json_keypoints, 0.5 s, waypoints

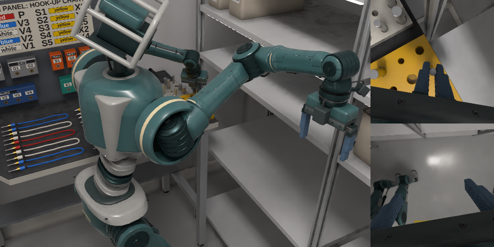R 317 -490 365, 0 0 -100, 0 -100 0, 110. L 555 331 93, 33 26 -91, 61 -79 0, 11. Base. Camera -423 -935 936, 49 68 -54, 81 -59 -1
{"right": {"points": [317.5, -490.0, 485.4, 317.5, -425.1, 365.4, 317.5, -555.1, 365.5]}, "left": {"points": [515.7, 299.8, 201.6, 564.8, 318.7, 92.7, 546.1, 343.0, 92.7]}, "base": [0.0, 0.0, 0.000]}

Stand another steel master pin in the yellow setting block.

{"right": {"points": [317.2, -489.9, 485.2, 317.2, -424.9, 365.2, 317.2, -554.9, 365.2]}, "left": {"points": [514.1, 299.7, 176.9, 560.2, 322.7, 68.1, 547.9, 338.6, 68.1]}, "base": [0.0, -0.1, 0.000]}
